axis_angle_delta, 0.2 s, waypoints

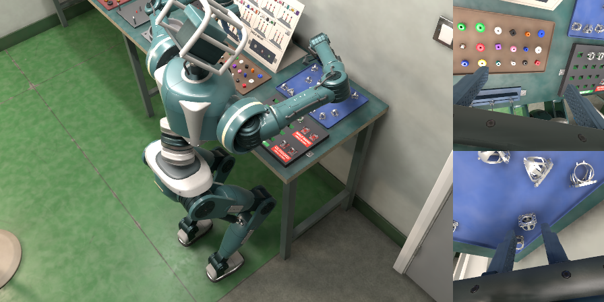R 585 -123 52, 29 -29 -91, 69 73 -1, 36. L 360 243 197, -1 -33 -94, -10 -94 33, 110. Base. Camera -522 -972 1343, 34 52 -78, 79 -61 -7

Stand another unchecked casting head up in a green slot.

right position: 0.0 0.0 -0.1; rotation: 0.12 -0.37 0.92 0.2
left position: 0.0 0.0 0.0
base: 0.0 0.0 0.0
